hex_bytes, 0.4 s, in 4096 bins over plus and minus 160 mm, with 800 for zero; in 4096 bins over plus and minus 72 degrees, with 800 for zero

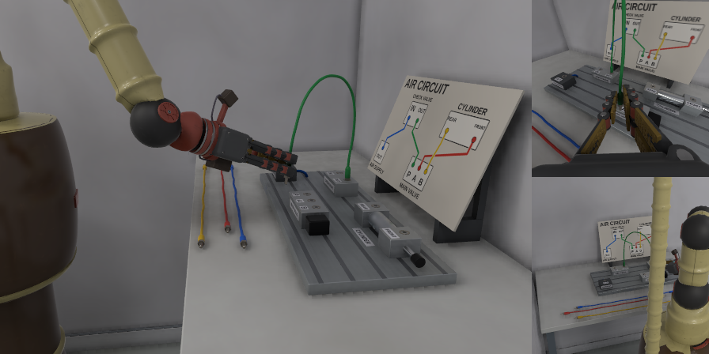R 35 219 822, 76 39 52, 59 -8 -80, 11. Camera 1138, 0 29 96, 100 0 0

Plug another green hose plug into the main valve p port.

80276EAB87B68D6861FFF
